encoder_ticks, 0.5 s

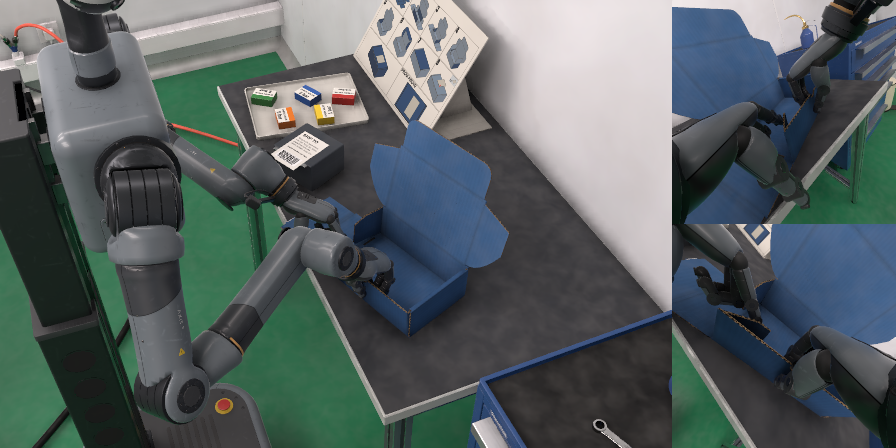R joints -11 32 -31 125 11 -62 17, 437 -148 39, 0 0 -100, 91 41 0, 0, tips 17 39 123, 24 53 125, 6 53 124, -13 53 120. L joints -1 36 -57 120 -4 -38 56, 392 -31 41, 2 -42 -91, -90 38 -20, 72, tips 17 13 122, 29 -108 123, 6 -44 75, -13 -40 67. Torso joints 763. Base. Camera 51 -1138 1271, 22 67 -70, 94 -33 -2
1925,2411,1698,3474,2175,1343,2237,0,17,39,123,24,53,125,6,53,124,-13,53,120,2041,2459,1394,3410,2003,1612,2680,72,17,13,122,29,-108,123,6,-44,75,-13,-40,67,763,0,0,2048

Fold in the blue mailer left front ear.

1925,2411,1697,3470,2176,1344,2237,0,21,59,116,23,41,120,6,48,122,-13,51,120,2037,2447,1387,3407,1997,1609,2681,72,17,13,121,29,-105,123,6,-44,75,-13,-40,67,763,0,0,2048
